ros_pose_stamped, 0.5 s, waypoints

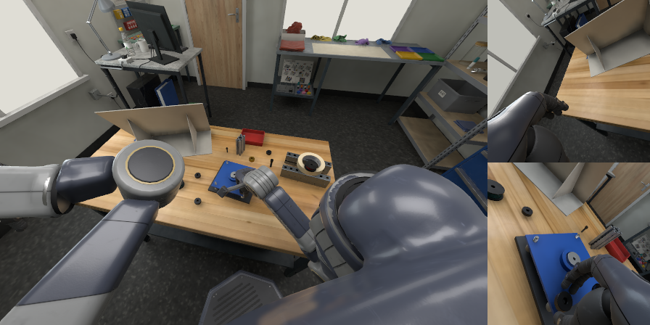R 399 -207 866, 0 0 -100, 98 -19 0, 33, tips 15 23 124, 24 71 126, 7 71 126, -10 40 66, -21 40 59. L 467 274 1120, 0 0 -100, -100 -1 0, 96, tips 15 12 123, 21 -106 124, 4 -106 125, -13 -107 122, -28 -104 102. Base. Head -30 50. Camera 99 -40 1438, 56 -32 -76, -50 -87 0
right_pose: {position: {x: 0.3993, y: -0.2074, z: 0.8664}, orientation: {x: 0.773, y: 0.634, z: -0.002, w: 0.000}}
right_gripper: {position: 0.0328}
right_thumb: {thumb_x: 0.0154, thumb_y: 0.0229, thumb_z: 0.1244}
right_index: {index_x: 0.0239, index_y: 0.0708, index_z: 0.1256}
right_middle: {middle_x: 0.0068, middle_y: 0.0707, middle_z: 0.1257}
right_ring: {ring_x: -0.0101, ring_y: 0.0401, ring_z: 0.0661}
right_little: {little_x: -0.0212, little_y: 0.0396, little_z: 0.0591}
left_pose: {position: {x: 0.4670, y: 0.2740, z: 1.1203}, orientation: {x: 0.711, y: -0.704, z: -0.001, w: 0.001}}
left_gripper: {position: 0.0960}
left_thumb: {thumb_x: 0.0151, thumb_y: 0.0120, thumb_z: 0.1231}
left_index: {index_x: 0.0211, index_y: -0.1057, index_z: 0.1242}
left_middle: {middle_x: 0.0040, middle_y: -0.1062, middle_z: 0.1253}
left_ring: {ring_x: -0.0125, ring_y: -0.1069, ring_z: 0.1215}
left_little: {little_x: -0.0281, little_y: -0.1044, little_z: 0.1022}
base: {forward: 0.0000, left: 0.0000, turn_left: 0.000}
head: {pan: -0.518, tilt: 0.866}

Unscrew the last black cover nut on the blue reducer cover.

right_pose: {position: {x: 0.3989, y: -0.2078, z: 0.8661}, orientation: {x: 0.940, y: 0.342, z: -0.005, w: 0.000}}
right_thumb: {thumb_x: 0.0153, thumb_y: 0.0232, thumb_z: 0.1244}
right_index: {index_x: 0.0239, index_y: 0.0709, index_z: 0.1256}
right_middle: {middle_x: 0.0068, middle_y: 0.0707, middle_z: 0.1258}
right_little: {little_x: -0.0213, little_y: 0.0388, little_z: 0.0597}
left_pose: {position: {x: 0.4674, y: 0.2746, z: 1.1201}, orientation: {x: 0.711, y: -0.704, z: -0.001, w: 0.001}}
base: {forward: 0.0000, left: -0.0001, turn_left: 0.000}
